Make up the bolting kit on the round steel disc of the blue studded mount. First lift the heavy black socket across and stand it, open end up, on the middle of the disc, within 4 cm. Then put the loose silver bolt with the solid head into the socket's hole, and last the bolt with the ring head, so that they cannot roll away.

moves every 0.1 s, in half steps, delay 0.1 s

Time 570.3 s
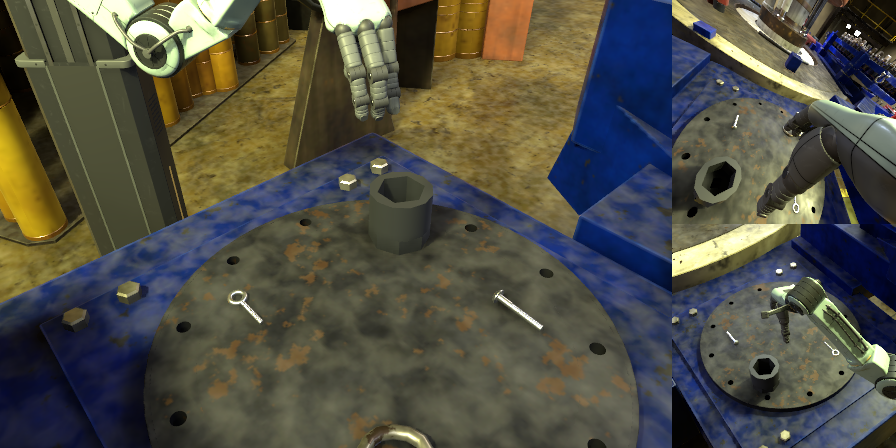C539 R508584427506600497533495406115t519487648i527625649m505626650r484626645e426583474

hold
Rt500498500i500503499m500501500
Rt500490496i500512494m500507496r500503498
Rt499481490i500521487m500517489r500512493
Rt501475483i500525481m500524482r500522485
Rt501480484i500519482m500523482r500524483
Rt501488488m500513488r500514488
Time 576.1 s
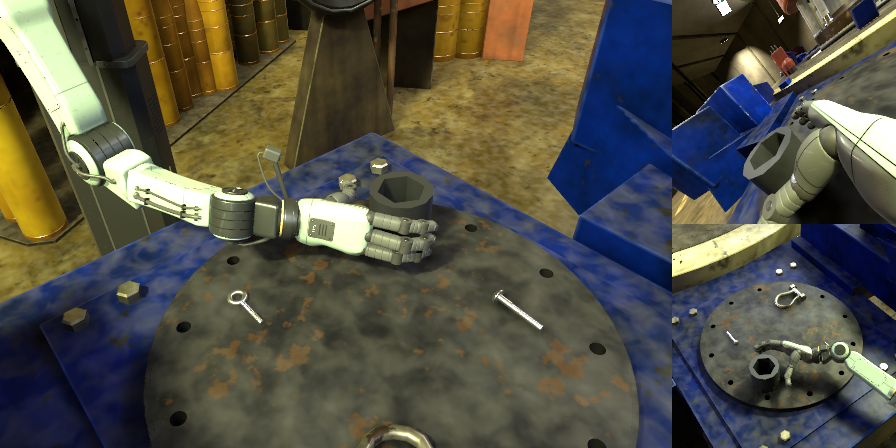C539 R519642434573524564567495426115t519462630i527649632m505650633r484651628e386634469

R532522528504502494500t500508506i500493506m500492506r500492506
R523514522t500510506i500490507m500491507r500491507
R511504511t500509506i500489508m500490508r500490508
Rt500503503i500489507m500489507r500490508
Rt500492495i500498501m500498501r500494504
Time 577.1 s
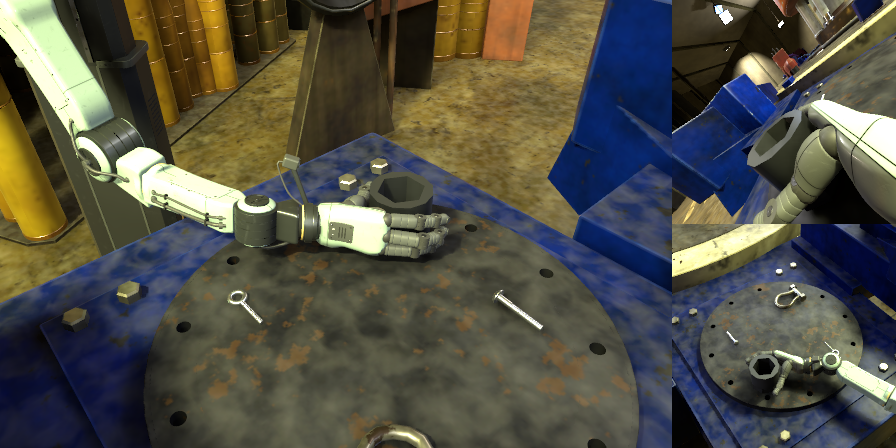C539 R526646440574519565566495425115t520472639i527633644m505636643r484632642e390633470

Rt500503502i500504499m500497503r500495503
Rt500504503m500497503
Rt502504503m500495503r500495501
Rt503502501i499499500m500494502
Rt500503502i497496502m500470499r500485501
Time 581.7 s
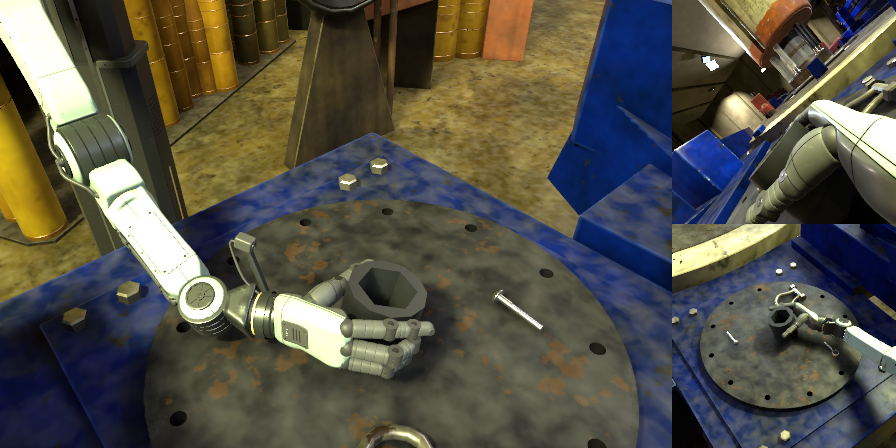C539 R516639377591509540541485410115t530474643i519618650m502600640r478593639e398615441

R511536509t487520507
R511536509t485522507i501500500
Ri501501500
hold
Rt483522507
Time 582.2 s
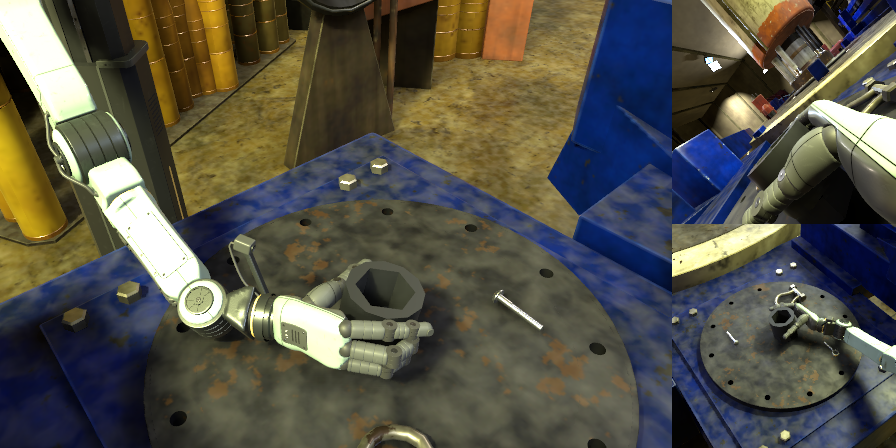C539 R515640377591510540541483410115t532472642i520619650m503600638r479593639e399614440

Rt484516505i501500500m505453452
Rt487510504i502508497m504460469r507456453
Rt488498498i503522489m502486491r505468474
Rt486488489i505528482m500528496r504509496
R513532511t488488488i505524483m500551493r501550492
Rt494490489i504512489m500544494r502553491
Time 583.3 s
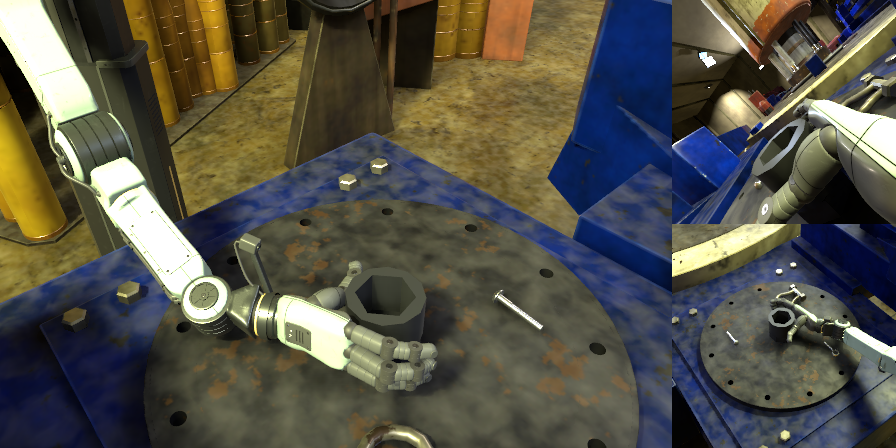C539 R517642377591512540542487410115t524455625i527655626m505655628r484652625e399615441

R494506500505498508500t493500498r500501499
R486496495505498512500
R478484495505498514500
R472480496505500516500t502499499
R470474494503502516500t505499500
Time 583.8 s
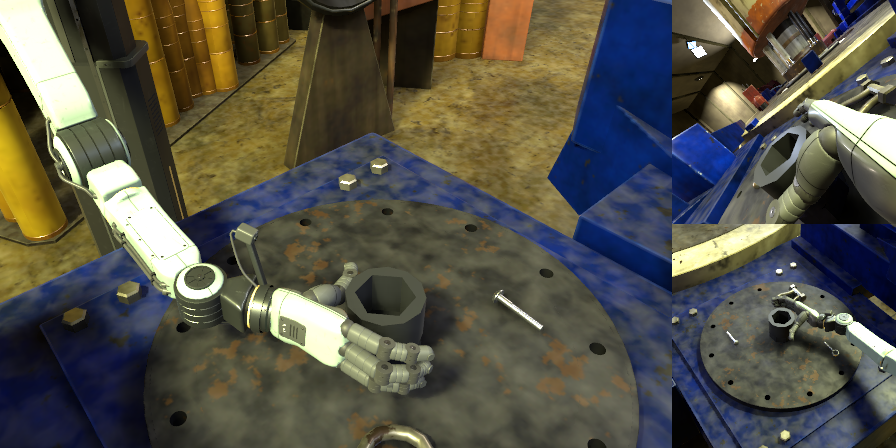C539 R514639376590518541543493410115t514457625i527655626m505656627r484656623e395619443

R469462490499502518500
R465452486497500520500
R461446483493500522500
R459440481490500523500t501500500
R463442483491498521500
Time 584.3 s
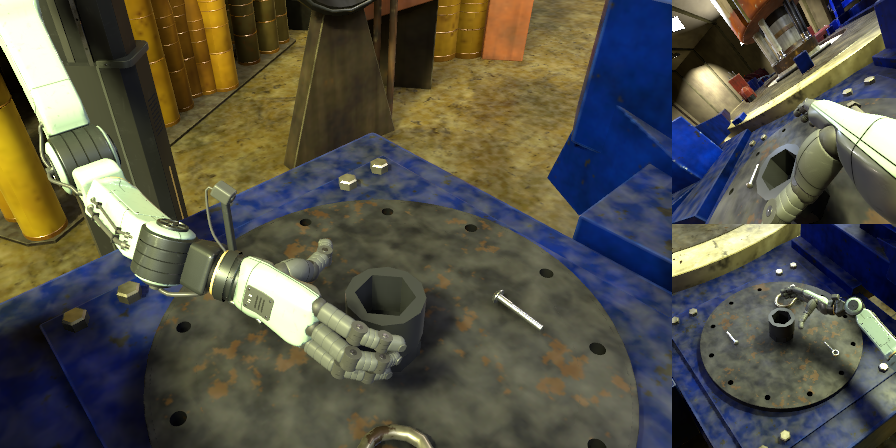C539 R505628372586534539541499409115t519456626i527655626m505656627r484656623e390622445

R473456488493498516500
R484476493495498510500
R494490498
hold
R500500500500500500500
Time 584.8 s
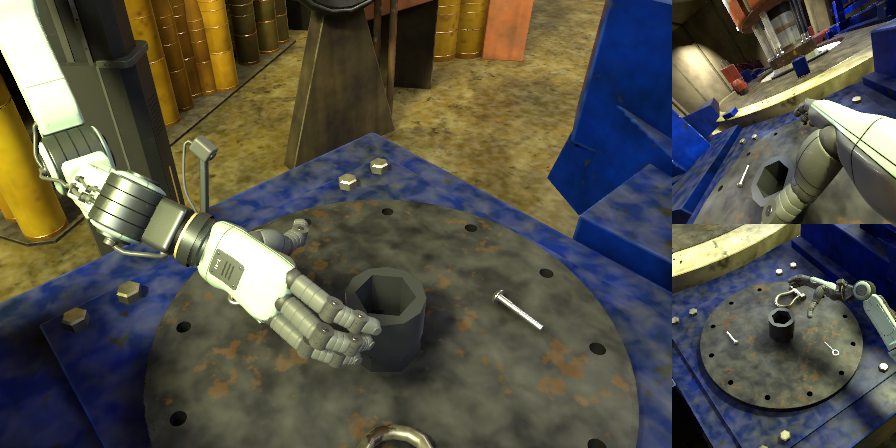C539 R498618369580547536542500409115t519456626i527655626m505656627r484656623e389620442

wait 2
Ri500499501m500499500
Rt500505506i498493508m500485505r500492504
Rt503513513i495488513m500437505r499452513
Rt497524518i494478517m502409480r501408492
Rt498525515i495478514m503423462r503409459
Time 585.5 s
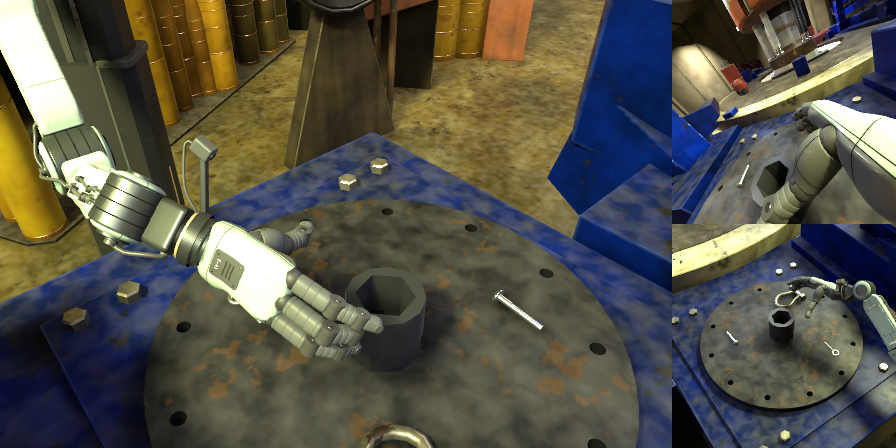C539 R498618369580547537542500409115t520469638i522643639m504592630r483603634e389620441

Rt501517509m504460460r503446447
Rt502509504i499489505r502483469
Ri500495502r501498491
Rr500499495
R504498502498498502500t500503501i500491502m500500499
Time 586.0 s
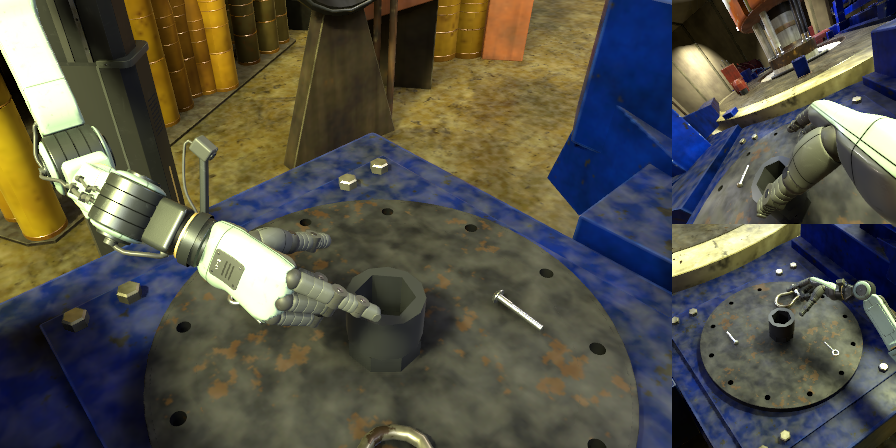C539 R498618369580547536542500409082t520487647i520624649m508552591r486549584e389620441

R508494503494496504500t500506501i500490501
R516490505486492505500t500509501i500490500
R524488508477488508500t500510501i500494499
R529484510473486510500t499511500i499494499
R531482510471486510500t499511500i499492500
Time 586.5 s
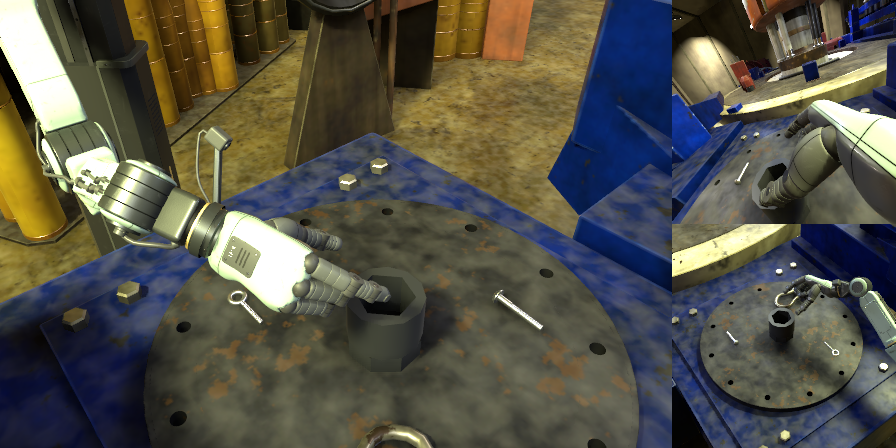C539 R502616370575556535549490413064t520498649i520610650m508552590r486548580e392618440

R531484510469484510500t500510499i500490495
R533482512469484512500t500508498i500490490
R533482512469484512500t501509492i502491485
R533482512469484512500t501511484i502492485
R531482510469484512500t502510482i502491490
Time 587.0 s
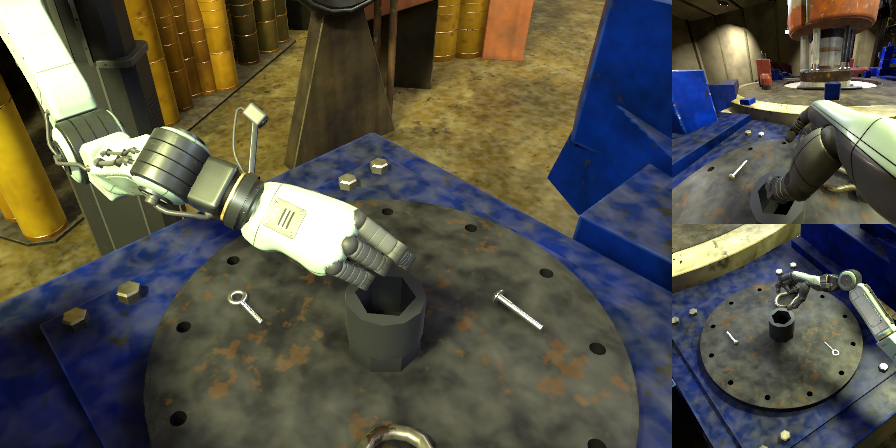C539 R511612373563573527563472428038t520515644i521593637m508552590r486548580e400612438

R531484512469484510500t502508488i502491496
R533482512469484510500t501508495
R533484512469484512500t500509499i500495500
R533482514469484512500t500508499i500496500
R531484514469484510500t500499501i500499500
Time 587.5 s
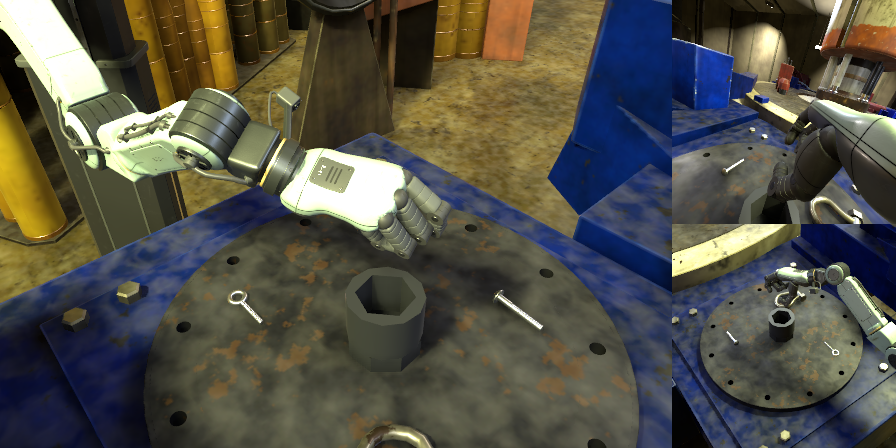C539 R520608376551585512577461449018t522530629i523582630m508552590r486548580e408605437

R533484514469484510500t500500499i501493498m500500498r500500498
R533482512469484510500t500498500i500499500m499500500r501500500
R535484514469484510500t500504500r500500501
R535484514469484510500t500504499i500498500m500500499r500500501
R535484514471482510500t500501500i500501501m501500500
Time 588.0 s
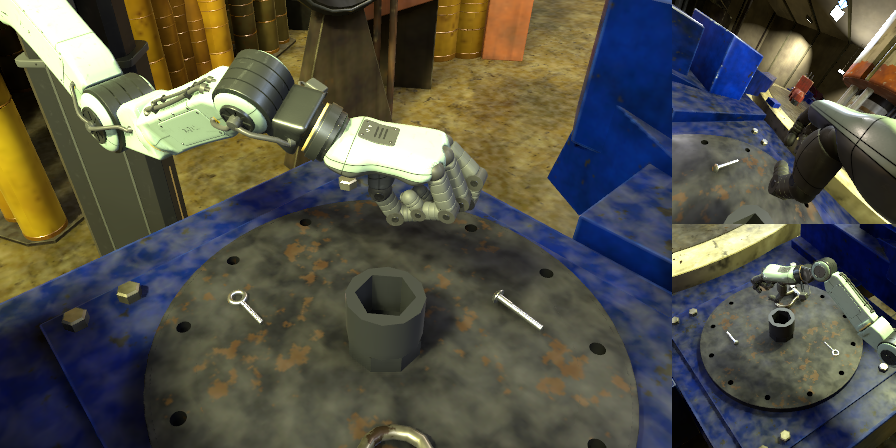C539 R529604379541591493587458474015t522531629i523579630m507552589r487548580e416597438

R537482515471482510500t500500499i500501500
R537482517469482508500t500500501m500500501
R537482517469482508500i500501500
R537482515469482510500
R537484515471482510500
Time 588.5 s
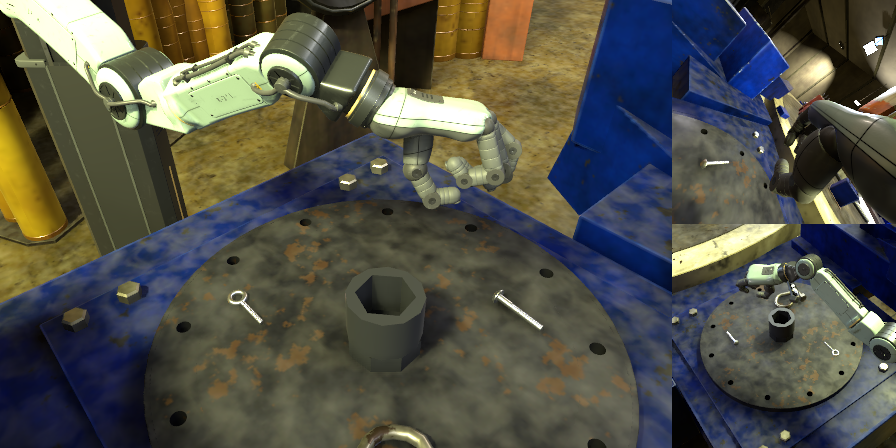C539 R539600382536590473593464502013t522533629i523579630m508552589r486548580e424589439

R535484516471482508500
R535484516469480508500
R537484515469480508500
R537484515471482510500
R535486514471482510500
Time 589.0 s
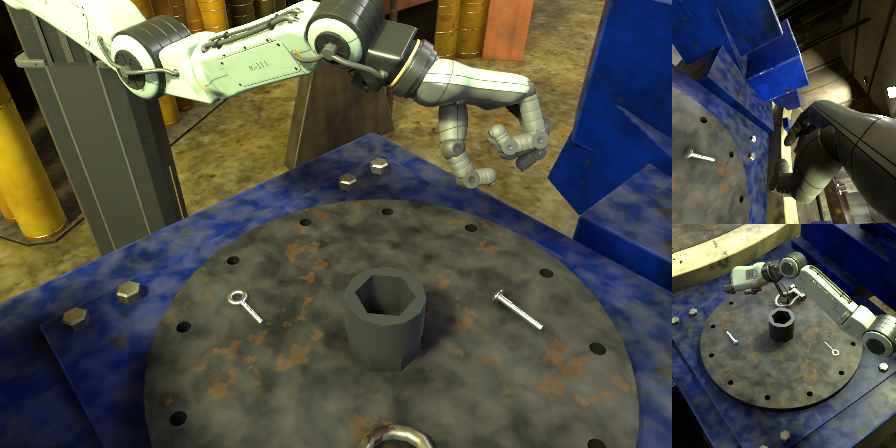C539 R550595385535582455593477529013t522533629i523579630m508552589r486548580e432578442

R537490517471482508500
R535494514469482508500
R535496514471480508500
R529498514478484506500
R521498509484488503500
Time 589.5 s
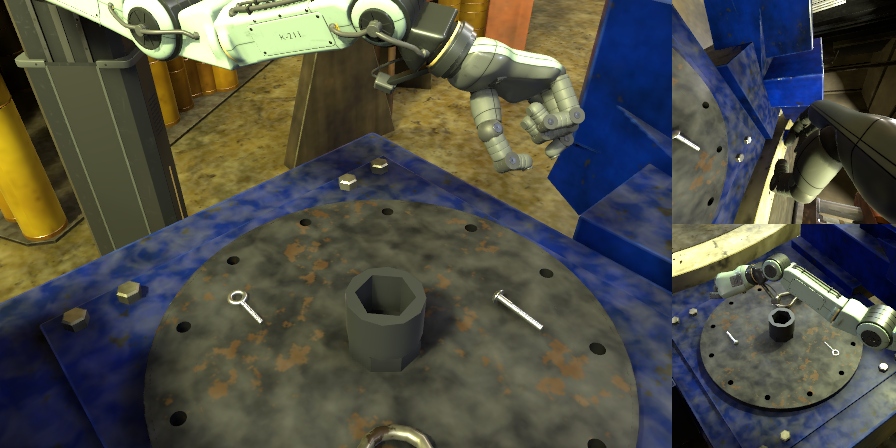C539 R560593388537571440587496549013t522533629i523579630m508552589r486548580e439565445

R514500505490492501500
hold
R500500500498500500500
hold
hold
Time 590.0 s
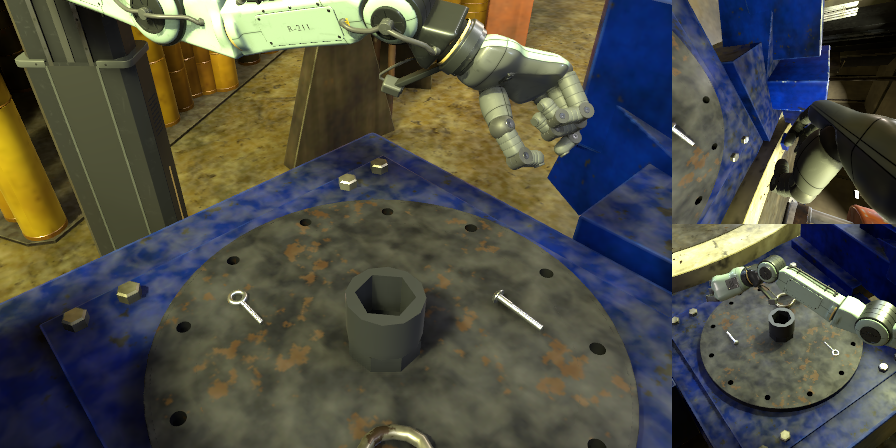C539 R562593389539567436585501553013t522533629i523579630m508552589r486548580e441560447

R498502500
R498508500e500508500
R498518500e502518498
R500528500e500528498
R500538500e502536498
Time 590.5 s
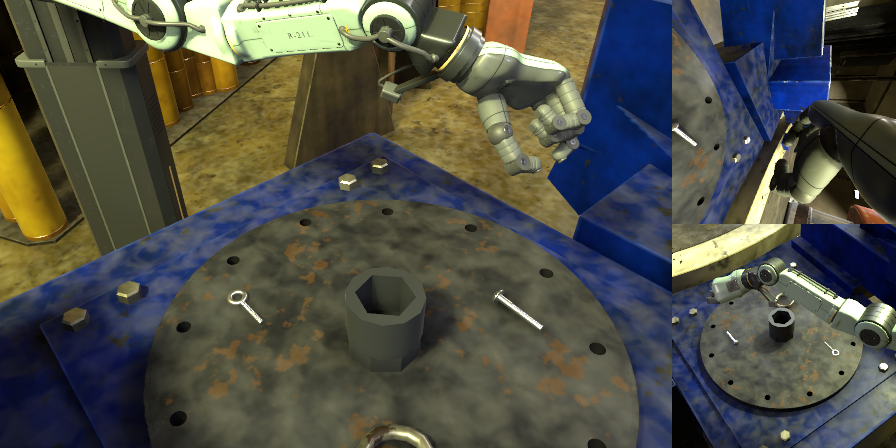C539 R562596389539567437585500553013t522533629i523579630m508552589r486548580e440562447

R500544500e500538500
R500538500e500534500
R500532500e500532498
R498534500e502536498
R498534500e500536500
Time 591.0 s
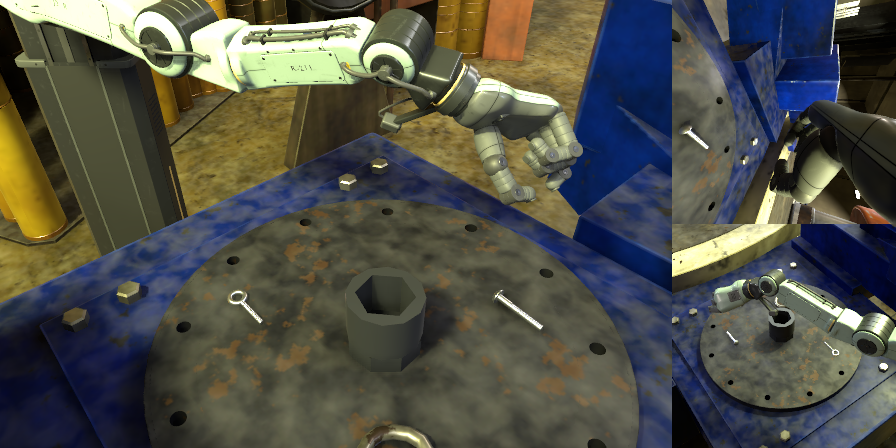C539 R562607389539567436585500553013t522533629i523579630m508552589r486548580e440572447

R500532500e500532500
R500530500e500530500
R500528502e500530500
R500526500e500528498
R500534500e500534498
